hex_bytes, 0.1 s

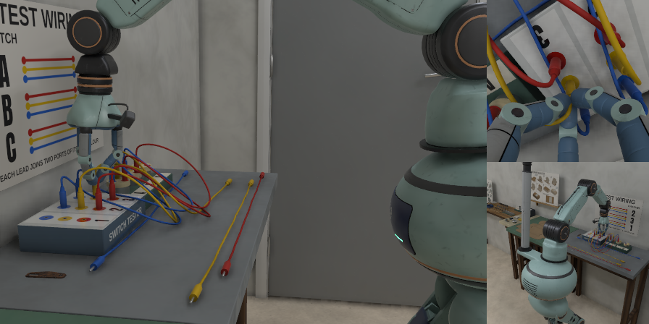R -268 220 881, -6 100 1, -93 -5 -37, 0, tips 0 -5 146, 12 5 147, -4 3 147. Base. Camera 308, 0 22 98, 100 0 0

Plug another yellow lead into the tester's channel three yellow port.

8027FC83180D805800FFF8007A382385283283179D836834800800800
